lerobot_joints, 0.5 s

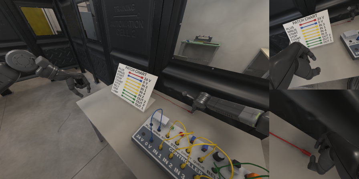R joints 83 58 -99 82 48 -64 87, 560 -455 833, 0 0 -100, 69 -73 0, 12, tips 17 28 107, 18 66 107, 6 44 74, -10 40 66, -22 39 60. L joints 85 66 -58 103 106 -76 13, 452 249 1103, -18 -29 -94, -85 52 0, 13, tips 16 -27 124, 15 -66 125, 6 -43 74, -9 -40 66, -21 -39 60. Torso joints 283. Base. Head 0 34. Camera 105 0 1387, 80 0 -61, 0 -100 0
{"right_j1.pos": 82.6, "right_j2.pos": 58.5, "right_j3.pos": -99.2, "right_j4.pos": 82.4, "right_j5.pos": 47.7, "right_j6.pos": -64.3, "right_j7.pos": 86.6, "right_grip.pos": 13, "right_thumb_x.pos": 17.3, "right_thumb_y.pos": 27.7, "right_thumb_z.pos": 106.5, "right_index_x.pos": 17.5, "right_index_y.pos": 66.2, "right_index_z.pos": 107.5, "right_middle_x.pos": 6.3, "right_middle_y.pos": 43.6, "right_middle_z.pos": 74.0, "right_ring_x.pos": -9.7, "right_ring_y.pos": 40.3, "right_ring_z.pos": 66.1, "right_little_x.pos": -21.7, "right_little_y.pos": 39.0, "right_little_z.pos": 60.0, "left_j1.pos": 85.1, "left_j2.pos": 66.5, "left_j3.pos": -58.0, "left_j4.pos": 102.6, "left_j5.pos": 106.0, "left_j6.pos": -75.8, "left_j7.pos": 12.7, "left_grip.pos": 13, "left_thumb_x.pos": 15.5, "left_thumb_y.pos": -27.3, "left_thumb_z.pos": 124.3, "left_index_x.pos": 15.4, "left_index_y.pos": -66.4, "left_index_z.pos": 125.2, "left_middle_x.pos": 6.4, "left_middle_y.pos": -43.4, "left_middle_z.pos": 74.2, "left_ring_x.pos": -9.5, "left_ring_y.pos": -40.3, "left_ring_z.pos": 65.9, "left_little_x.pos": -21.4, "left_little_y.pos": -39.4, "left_little_z.pos": 59.5, "t1.pos": 282.9, "forward.pos": 0.0, "left.pos": 0.0, "turn_left.pos": 0.0, "pan.pos": -0.1, "tilt.pos": 34.5}

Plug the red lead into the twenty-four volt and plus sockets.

{"right_j1.pos": 78.8, "right_j2.pos": 56.9, "right_j3.pos": -99.4, "right_j4.pos": 79.4, "right_j5.pos": 45.7, "right_j6.pos": -60.3, "right_j7.pos": 87.7, "right_grip.pos": 13, "right_thumb_x.pos": 17.3, "right_thumb_y.pos": 27.6, "right_thumb_z.pos": 106.5, "right_index_x.pos": 17.5, "right_index_y.pos": 66.1, "right_index_z.pos": 107.4, "right_middle_x.pos": 6.3, "right_middle_y.pos": 43.7, "right_middle_z.pos": 73.9, "right_ring_x.pos": -9.8, "right_ring_y.pos": 40.3, "right_ring_z.pos": 65.8, "right_little_x.pos": -21.5, "right_little_y.pos": 39.0, "right_little_z.pos": 60.0, "left_j1.pos": 85.1, "left_j2.pos": 66.5, "left_j3.pos": -58.0, "left_j4.pos": 102.7, "left_j5.pos": 106.0, "left_j6.pos": -75.8, "left_j7.pos": 12.8, "left_grip.pos": 13, "left_thumb_x.pos": 15.5, "left_thumb_y.pos": -27.4, "left_thumb_z.pos": 124.3, "left_index_x.pos": 15.3, "left_index_y.pos": -66.1, "left_index_z.pos": 125.1, "left_middle_x.pos": 6.3, "left_middle_y.pos": -43.4, "left_middle_z.pos": 74.7, "left_ring_x.pos": -9.6, "left_ring_y.pos": -40.0, "left_ring_z.pos": 65.4, "left_little_x.pos": -20.9, "left_little_y.pos": -38.6, "left_little_z.pos": 58.9, "t1.pos": 282.9, "forward.pos": 0.0, "left.pos": 0.2, "turn_left.pos": 0.0, "pan.pos": -0.2, "tilt.pos": 34.5}
